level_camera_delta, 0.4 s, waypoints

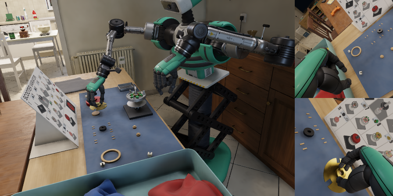R -284 497 1029, -1 100 -1, -68 -1 -73, 20, tips 15 30 124, 24 65 125, 7 65 125, -10 41 57, -22 40 52. L 43 313 716, 0 100 0, 98 0 22, 8, tips 15 -30 125, 15 -63 126, 6 -43 74, -10 -41 66, -22 -40 59. Base. Camera 572, -3 43 90, 100 6 0

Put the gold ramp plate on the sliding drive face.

R594429501500503499485t501512496i499493498m500493497r500501499l500500499 L500500500500500500501t500500500i500500500m500500500r500500500l500500500
